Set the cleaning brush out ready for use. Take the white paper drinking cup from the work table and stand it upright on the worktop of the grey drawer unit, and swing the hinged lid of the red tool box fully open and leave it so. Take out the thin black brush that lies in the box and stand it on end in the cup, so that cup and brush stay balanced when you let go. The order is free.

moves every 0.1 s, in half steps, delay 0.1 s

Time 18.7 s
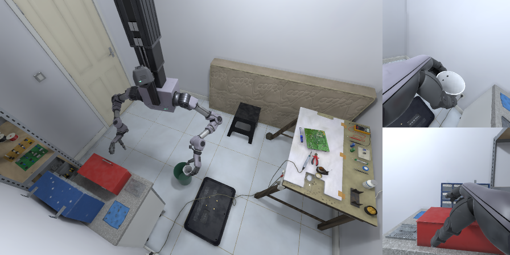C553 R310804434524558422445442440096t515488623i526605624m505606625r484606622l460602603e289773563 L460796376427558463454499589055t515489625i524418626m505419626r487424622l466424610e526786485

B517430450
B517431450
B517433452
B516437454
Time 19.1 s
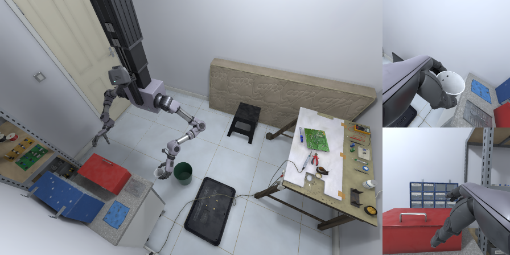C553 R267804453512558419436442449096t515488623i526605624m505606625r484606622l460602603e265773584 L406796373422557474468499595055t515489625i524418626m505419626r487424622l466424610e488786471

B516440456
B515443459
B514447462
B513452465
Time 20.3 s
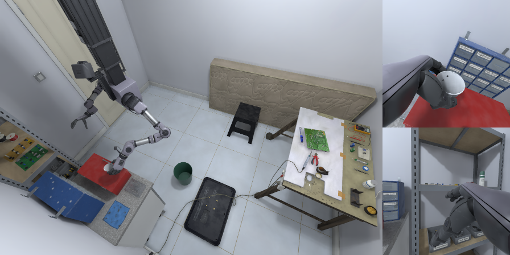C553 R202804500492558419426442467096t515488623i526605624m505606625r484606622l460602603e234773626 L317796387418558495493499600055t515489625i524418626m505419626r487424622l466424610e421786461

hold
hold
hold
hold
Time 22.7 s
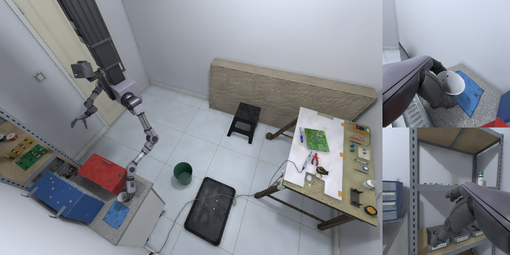C553 R202804500491558419425442467096t515488623i526605624m505606625r484606622l460602603e234774626 L343833341439562450437500577055t515489625i524418626m505419626r487424622l466424610e391803458

L500522500
L500520500
hold
L500504500
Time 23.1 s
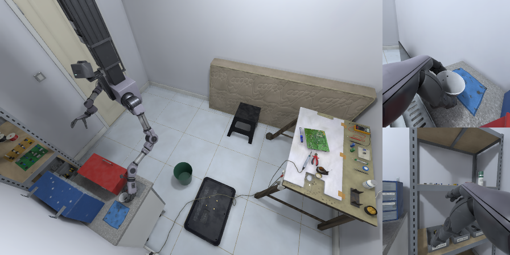C553 R202804500491558419425442467096t515488623i526605624m505606625r484606622l460602603e234774626 L343837341439562450437500577054t515489625i524418626m505420626r487424622l466424610e389804459

Lt500498500i500501500m500501500
hold
Lt500499500
Li500501500m500501500
Lt500501500i500499500m500499500
Lr500499500l500499500
Lt500501500i500498500m500499500r500498500l500498500
Lt500501500m500498500
Lt500503500i500497500m500497500r500496500l499496500
Lt500507500i501494500m500492500r499491500l498492500
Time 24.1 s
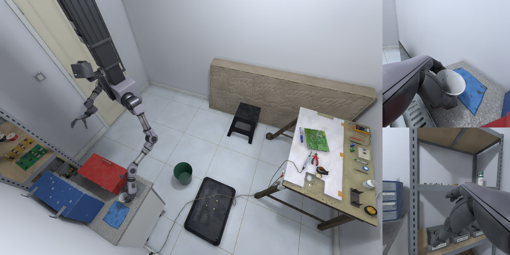C553 R202804500491558419425442467096t515488623i526605624m505606625r484606622l460602603e234774626 L343837341439562450437500577060t515491625i524416626m505417626r486422622l465421610e389804459

Lt500509500i501491500m500490500r499485500l498490499
Lt500510500i501489500m500489500r499484500l498489498
Li501493500
hold
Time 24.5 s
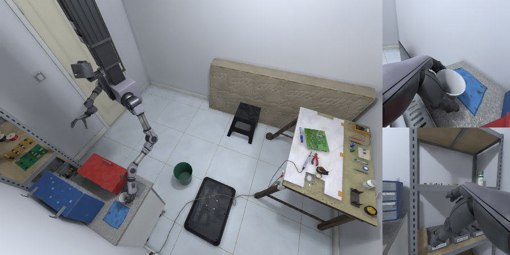C553 R202804500491558419425442467096t515488623i526605624m505606625r484606622l460602603e234774626 L343837341439562450437500577082t515502625i525404626m505405626r485405622l463409608e389804459

Ll499497499
hold
L502498502l500498499
L513484511
L526464519
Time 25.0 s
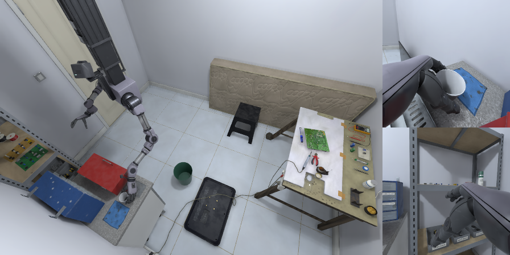C553 R202804500491558419425442467096t515488623i526605624m505606625r484606622l460602603e234773626 L344836342439562450437500577084t515503625i525404626m505404626r485403622l462406607e391803460

L537444526
L537430530l500501501
L530420537498504498500
L515420547496510496500l500500501
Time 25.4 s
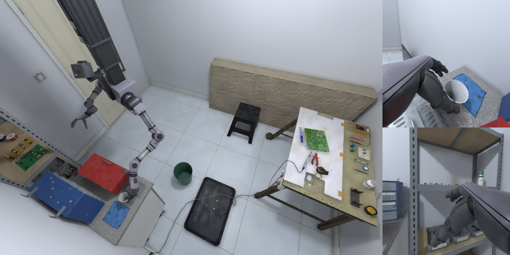C553 R202804500492558419425442467096t515488623i526605624m505606625r484606622l460602603e234773626 L351821349439562450437501578084t515503625i525404626m505404626r485403622l462406607e410795461

L484444558493520493500l500499500
L457472565491528491500
L443486571489532489500
L441490571487534489500
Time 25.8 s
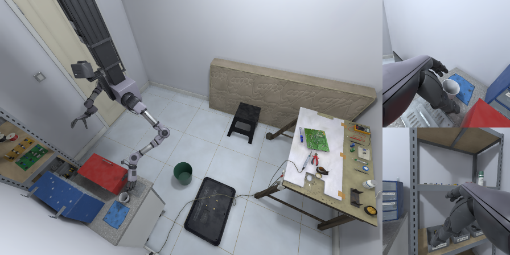C553 R202804500491558419425442467096t515488623i526605624m505606625r484606622l460602603e234773626 L344813363435563457452510587084t515503625i525404626m505404626r485403622l462405607e420788464

L445490568485534490500
L447490564483532492500
L447492564481532492500
L447492566481530492500
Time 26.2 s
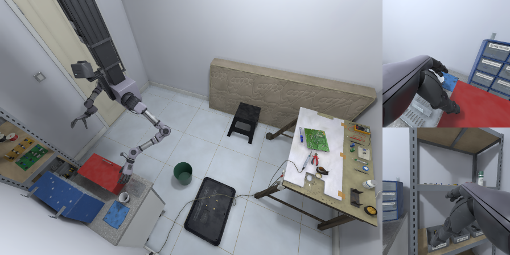C553 R202804500491558419425442467096t515488623i526605624m505606625r484606622l460602603e234774626 L332811377431563465475525594084t515503625i525404626m505404626r485403622l462405607e419793472

L447490566481530492500
L449490564479530492500
L452492562479528492500
L454492559479526492500
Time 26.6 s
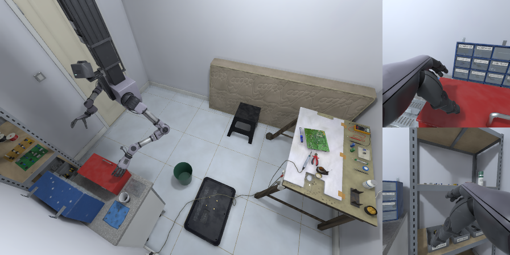C553 R202804500491558419425442467096t515488623i526605624m505606625r484606622l460602603e234774626 L321809392428563470498540591084t515503625i525404626m505404626r485403622l462405607e414800484

L456492555479524494500
L461492550479522494500
L465494546481520494500
L468494542483518496500
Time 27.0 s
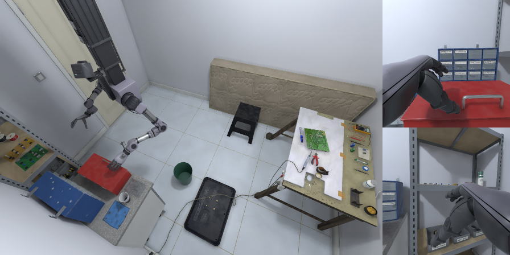C553 R202804500491558419425442467096t515488623i526605624m505606625r484606622l460602603e234774626 L312807403427562472514554583084t515503625i525404626m505404626r485403622l462405607e404807496

L470494539483518496500
L470494539483518496500
L472492539481516496500
L474494537483514496500
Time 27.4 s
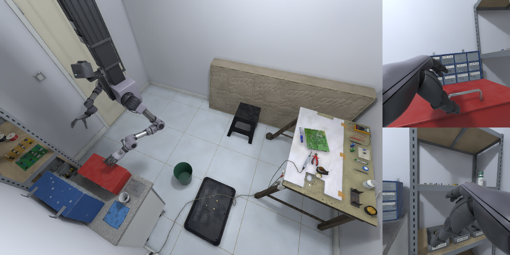C553 R202804500491558419425442467096t515488623i526605624m505606625r484606622l460602603e234774626 L305805412425561473526564572084t515503625i525404626m505404626r485403622l462405607e398809504

L479496528487512495500
L486496520490508497500
L493498509
L496500504
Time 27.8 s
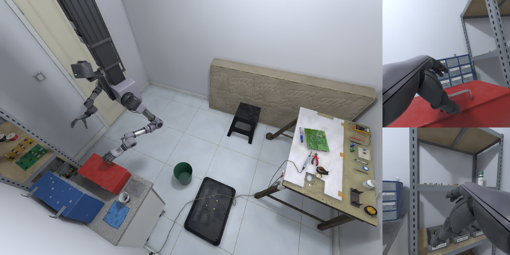C553 R202804500491558419425442467096t515488623i526605624m505606625r484606622l460602603e234774626 L302805416425560472531569565084t515503625i525404626m505404626r485403622l462405607e394810508

hold
hold
L491508495500502500500m500501500r500501500
L481516492t500496500i500503500m500504500r500505500l500502501
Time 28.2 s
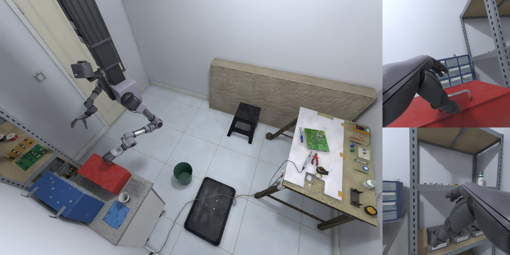C553 R202804500491558419425442467096t515488623i526605624m505606625r484606622l460602603e234774626 L301805416425560473532569565084t515503625i525404626m505404626r485403622l462405607e393811508

L475520491t500492500i499507500m500508500r501508500l501505502
L477520490t500490500i499510500m500510500r501510500l502508503
L479518492t500490500i499509500m500511500r501511500l502510502
L481516492t500490500i499509500m500511500r501511500l502510501
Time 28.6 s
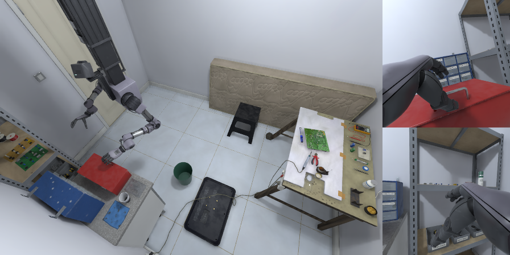C553 R202804500491558419425442467096t515488623i526605624m505606625r484606622l460602603e234774626 L296809414425560473532569565064t515493625i524414626m505415626r486414622l464413610e386813508

L481514494t500490500i499509500m500511500r501511500l502510500
L483512494t500491500i499510500m500511500r501511500l502509499
L483514494t500491499i499510499m500511499r501511500l502510500
L483514494t500491499i499511499m500511499r501511500l502510500
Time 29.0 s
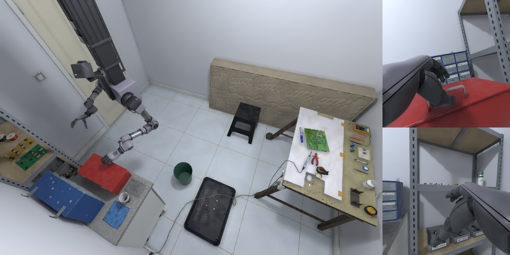C553 R202804500491558419425442467096t515488623i526605624m505606625r484606622l460602603e234774626 L292812413425560473532569565040t515482625i523426626m505429626r487428622l466426609e381814507

L483514494t500490500i499511500m500506500r500505500l502510500
L485510494502500500500t500490500i500505500m500505500r500505500l501505500
L485500494504500498500t500497500i500504500l501504500
L487488491506498495500t500497500i500503500
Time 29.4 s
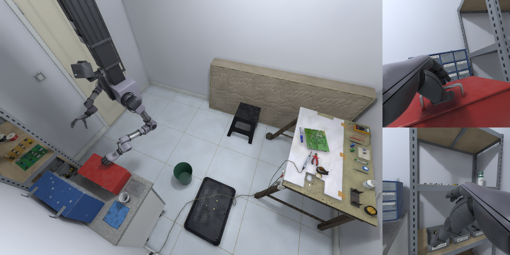C553 R202804500491558419425442467096t515488623i526605624m505606625r484606622l460602603e234774626 L289814411425561474532568566021t515471624i522435625m505436625r488436622l468435610e377815506

L489470487507498493500i500502500l500501500
L490456483509496491500t501493499i500503499m500501500r500505500l501505500
L487442475513494487500t501487497i500505498m500502499
L482434468516494484500
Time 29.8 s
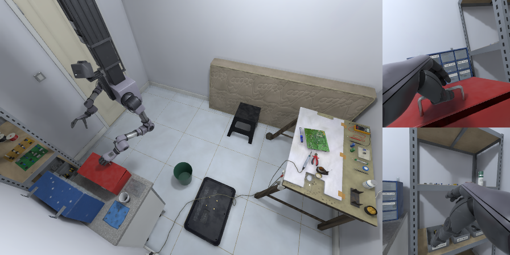C553 R202804500491558419425442467096t515488623i526605624m505606625r484606622l460602603e234774626 L287807408431568477535560572017t515471624i522439625m505438625r488440622l469439610e368816502

L479428458518494480500t501489497i500504499m500503499r500503500l500502500
L477430452520494478500t501494498m500502500
L472432445520494478500t500505502i500495502m500498501r500495500l499495500
L469436437521494476500t499507502
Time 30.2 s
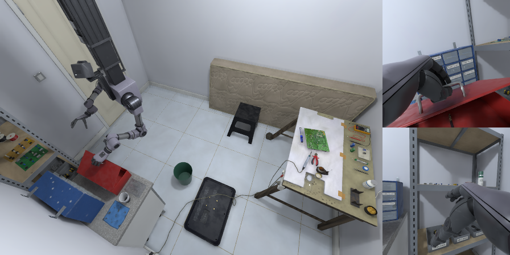C553 R202804500491558419425442467096t515488623i526605624m505606625r484606622l460602603e234774626 L282792398443581485539543581009t515465623i521442624m505440624r488442622l469440610e351813482

L467446433521496476500t499507502
L464452427519496476500i500499500
L462460426519496476500
L462468426519498476500t501498500
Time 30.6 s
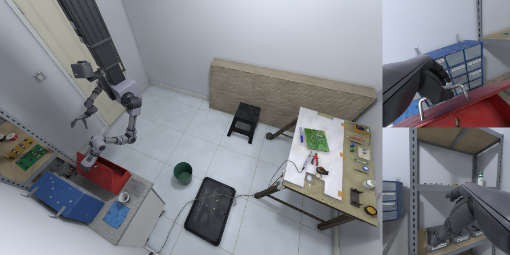C553 R202804500491558419425442467096t515488623i526605624m505606625r484606622l460602603e234774626 L275782384458591497543522588021t514473625i522437625m505437625r488437622l468436610e334800458

L466476429518498478500t501497500
L471482435514498480500t501496500
L474490445512498485500
L477494454511500487500t501496499
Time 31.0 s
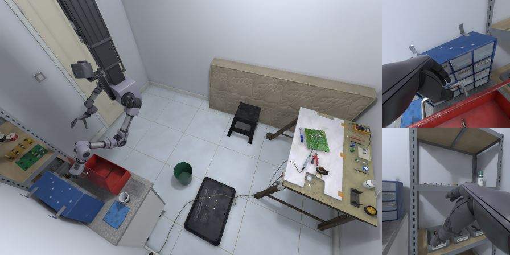C553 R202804500491557419425442467096t515488623i526605624m505606625r484606622l460602603e234774626 L269779370472596509544504590018t515471625i522437625m505437625r488437622l468436610e324784443

L480498460509500489500
L482498466507498489500
L487488475
L492474483502500496500
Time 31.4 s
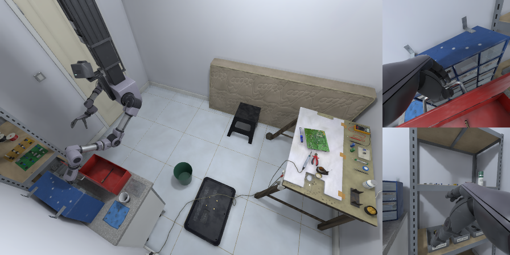C553 R202804500491558419425442467096t515488623i526605624m505606625r484606622l460602603e234774626 L265777363479597515543495590016t516468624i522437625m505437625r488437622l468436610e320773437

L497458492t499501500
L500442498
L500442500
L500452500
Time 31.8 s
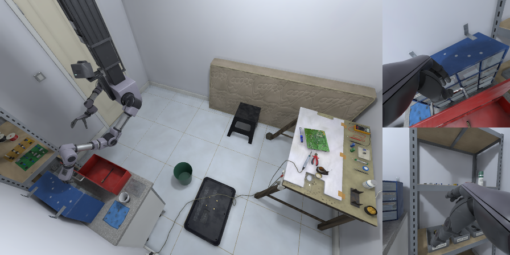C553 R202804500491558419425442467096t515488623i526605624m505606625r484606622l460602603e234774626 L265767362480597515544495590016t515469624i522437625m505437625r488437622l468436610e317765434

L500474500
hold
L500500500
hold
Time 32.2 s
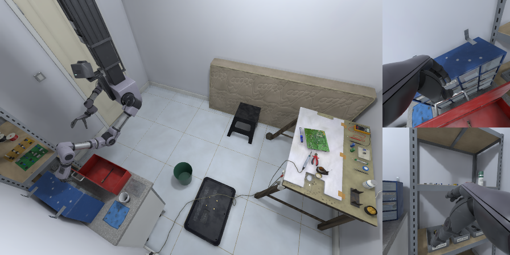C553 R202804500491558419425442467096t515488623i526605624m505606625r484606622l460602603e234774626 L265763362480597515544495590016t515469624i522437625m505437625r488437622l468436610e317763434

hold
Lt500505501i501494502m500503498r500501499
Lt500517502i502481503m500514486r501511493l501505498
Lt500530501i503467501m500518468r502523474l504520487
Lt500534499i503466498m500515458r501523455l505526470
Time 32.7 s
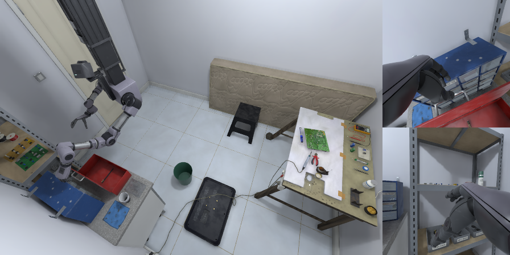C553 R202804500491558419425442467096t515488623i526605624m505606625r484606622l460602603e234774626 L265763362480597515544495590034t515484626i524419628m505451610r489449613l470444606e317763434

Lt501525498i502477497m500505466r500511455l503520456
Lt501514497i501489497l501507465
Lt500507498m500500493r500498489l500499481
Lr500499496l500499494
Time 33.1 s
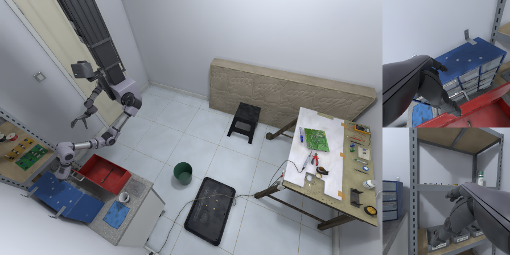C553 R202804500491558419425442467096t515488623i526605624m505606625r484606622l460602603e234774626 L265763362480597515544495590067t515509624i526398626m505456576r489460568l473463562e317763434

Lt500501500i500499500
L505500510496504500500t500492501i500502500m500500499l500500499
L513502525490508503500t500488501i500505500
L519504544482512504500t500487500i499509500
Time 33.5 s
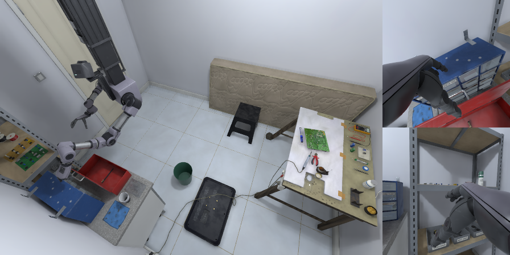C553 R202804500491558419425442467096t515488623i526605624m505606625r484606622l460602603e234773626 L266763364480597512546498589060t515504624i525401626m505457574r489460566l473463560e318767435

L527504559477518507500t500489495i499510499
L532504569473520507500t500489490i499510494
L536504571471522507500t500489486i499510490
L531508567473522507500t500490488i499509487
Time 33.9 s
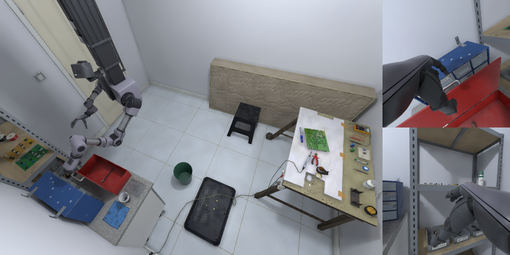C553 R202804500491558419425442467096t515488623i526605624m505606625r484606622l460602603e234773626 L273764377475597495557519580037t515489615i524416621m505457574r489460566l473462560e322783444

L529514563473522507500t500490493i499509489
L521534544473522507500t500490497i499509493
L508560517475520507500i499510497
L498576496479518506500i499510500
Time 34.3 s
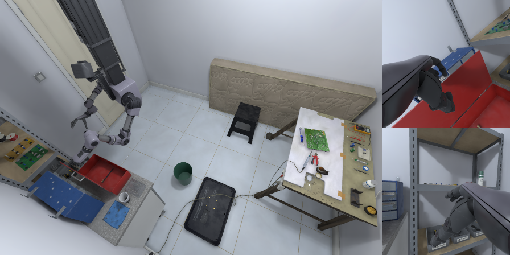C553 R202804500491558419425442467096t515488623i526605624m505606625r484606622l460602603e234773626 L277771386469593479567537564020t516477608i523428609m505457574r489460566l473462560e332798455

L492580485481516506500t500498500i500505500
L489562475485512506500i500504500
L487534469492506503500
L482514464t500499500i500502500
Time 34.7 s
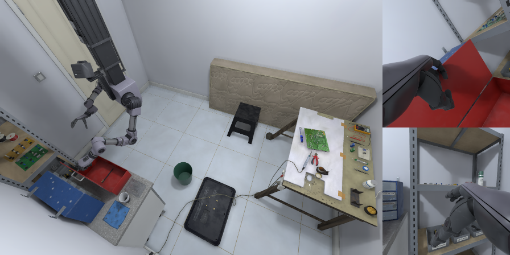C553 R202804500491558419425442467096t515488623i526605624m505606625r484606622l460602603e234773626 L274784381464589472571545553014t516475608i523434609m505457574r489460566l473462560e341803459

L480504462t500497500
L482498466498500500500t500501500i500501500
L487498469t500498499i500504499m500500499r500500499l500500499
L489498475t500499500i500501500m500499500r500501500l500500499
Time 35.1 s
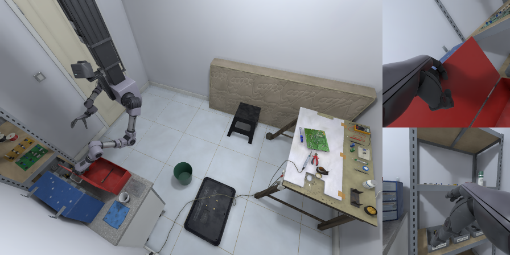C553 R202804500491558419425442467096t515488623i526605624m505606625r484606622l460602603e234774626 L271784373464589472571546553013t516474608i522436609m505457574r489460566l473462559e339800454

L492500481t500499500m500500501l500500499
L495500489t500499501i500498501m500500501r500500501l500500501
L498500498t500499500l500500501
L503506512500504498500i500499500
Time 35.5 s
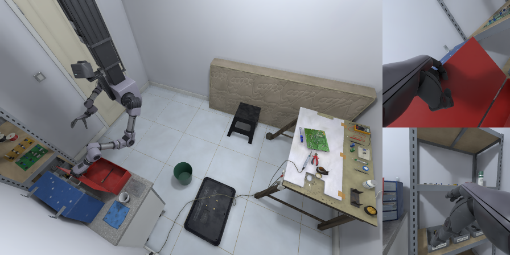C553 R202804500491558419425442467096t515488623i526605624m505606625r484606622l460602603e234774626 L269784370464589472571546553011t516472609i522436610m505456575r489460566l473462560e338799452

L511516525500510496500
L517530530499518490500
L517544530498526486500
L515554525500532484500
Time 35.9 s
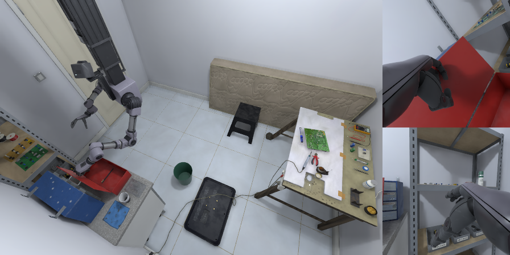C553 R202804500491558419425442467096t515488623i526605624m505606625r484606622l460602603e234773626 L272790376467591475581541543011t516472608i522435610m505456575r489460566l473462560e344801454

L512560519500532482500
L512562515498534482500
L512562517498534482500
L512560515500532482500
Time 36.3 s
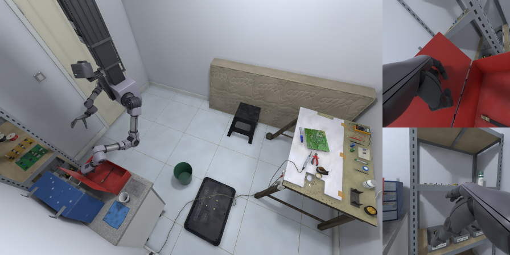C553 R202804500491558419425442467096t515488623i526605624m505606625r484606622l460602603e234773626 L275804380474595481593530521011t516472608i522435610m505456575r489460566l473462560e349802452

L510562515500532482500
L510562515498534482500
L512560517498534482500
L512560515498532482500
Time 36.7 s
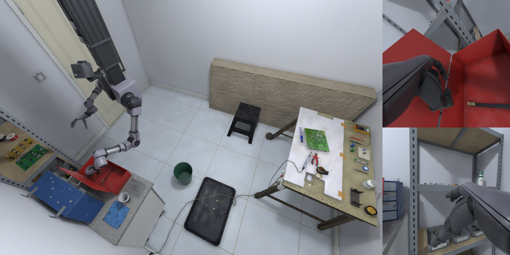C553 R202804500491558419425442467096t515488623i526605624m505606625r484606622l460602603e234774626 L278817384483598486599517496011t516472608i522435610m505456575r489460566l473462560e350801451

L510562515500532482500
L507564513500528484500
L505572508498524484500
L502574502499518488500
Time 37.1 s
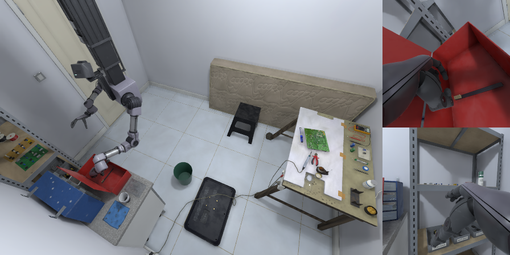C553 R202804500491558419425442467096t515488623i526605624m505606625r484606622l460602603e234774626 L280832387493599488597504475011t516472608i522435610m505456575r489460566l473462560e346800451

L497566494
L497556490
L495548490
L495532494
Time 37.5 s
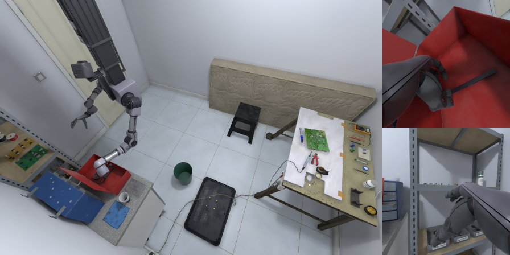C553 R202804500491558419425442467096t515488623i526605624m505606625r484606622l460602603e234774626 L280845385494599488596502471011t516472608i522435610m505456575r489460566l473462560e344799450

L498512496498500500500
hold
hold
L500500500
L500508496500502500500
